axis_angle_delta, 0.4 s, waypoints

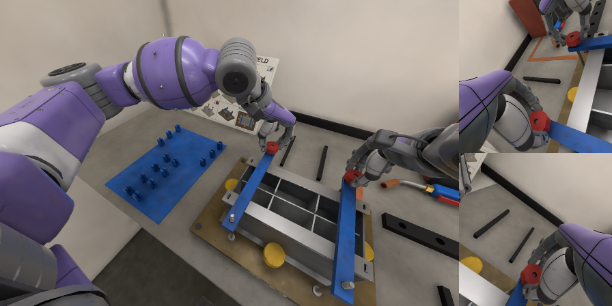R 497 -90 150, 0 4 -100, 100 9 0, 28, tips 15 25 124, 24 67 126, 5 68 125, -10 43 56. L 493 104 150, 0 2 -100, -76 65 1, 28, tips 15 -25 124, 24 -68 125, 7 -68 125, -10 -43 56. Base. Camera 172 42 434, 60 36 -71, 52 -85 0

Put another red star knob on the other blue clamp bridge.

right position: 0.0 0.1 -0.1; rotation: 0.00 0.01 -1.00 48.5; gripper: 1.3; thumb: 0.1 1.7 -0.4; index: -0.1 -0.7 -0.2; middle: 0.1 -0.8 -0.3; ring: 0.0 0.0 0.0
left position: 0.0 0.0 0.1; rotation: -0.01 0.00 -1.00 48.9; gripper: 1.3; thumb: 0.0 -1.7 -0.4; index: -0.1 0.7 -0.2; middle: 0.0 1.0 -0.4; ring: 0.0 0.0 0.0
base: 0.0 0.0 0.0
